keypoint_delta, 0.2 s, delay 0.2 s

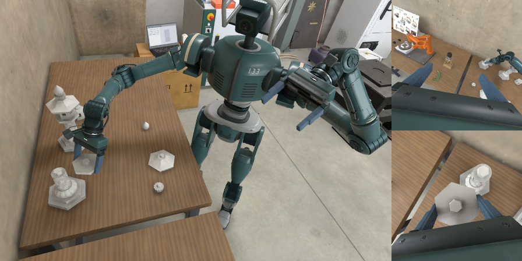R -323 745 573, -20 91 -37, -88 0 48, 86. L 260 384 497, -72 50 -49, -56 0 83, 110. Base. Camera 1770, 7 69 72, 100 -10 0

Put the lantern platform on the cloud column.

R434485480461500500500499522 L500500500
